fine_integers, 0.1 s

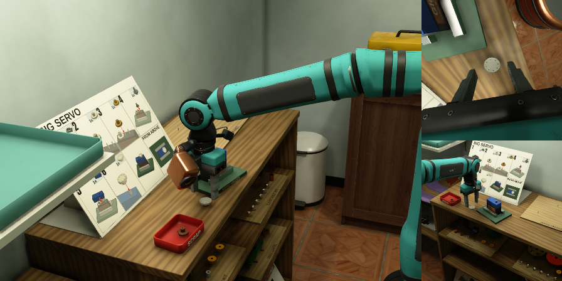R 587 -62 43, 0 0 -100, -89 45 0, 56. Camera 333 997 688, 19 -89 -42, -98 -19 -4
58702,-6227,4306,16523,-26718,5,5605

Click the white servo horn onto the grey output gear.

58646,-6222,3398,16522,-26724,-1,5605
